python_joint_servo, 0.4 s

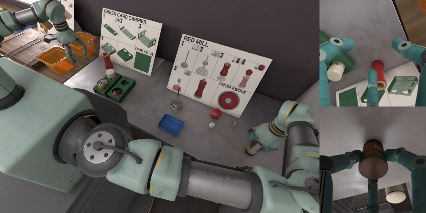R joints 100 82 -115 83 -113 90 -61, 395 -601 60, 0 0 -100, -81 -59 0, 36, tips 0 -26 146, 23 13 146, -22 13 146. L joints 82 68 -74 110 -132 122 87, 430 384 155, 0 0 -100, 5 100 0, 66, tips 0 41 146, 35 -21 146, -36 -21 147. Torso joints 331. Base. Camera -11 -361 682, 53 27 -81, 46 -89 0
right.servo_j([1.749, 1.425, -2.007, 1.454, -1.977, 1.563, -1.069])
right.gripper.move(0.036)
right.move_thumb(0.000, -0.026, 0.146)
right.move_index(0.023, 0.013, 0.146)
right.move_middle(-0.022, 0.013, 0.146)
left.servo_j([1.430, 1.193, -1.298, 1.926, -2.305, 2.130, 1.512])
left.gripper.move(0.066)
left.move_thumb(0.000, 0.041, 0.146)
left.move_index(0.035, -0.021, 0.146)
left.move_middle(-0.036, -0.021, 0.147)
torso.move(0.331)
base.move(0.000, 0.000, 0.000)

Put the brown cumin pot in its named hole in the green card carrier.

right.servo_j([1.888, 1.453, -1.942, 1.630, -2.114, 1.823, -1.030])
right.gripper.move(0.021)
right.move_thumb(0.000, -0.012, 0.140)
right.move_index(0.006, 0.003, 0.137)
right.move_middle(-0.004, 0.003, 0.137)
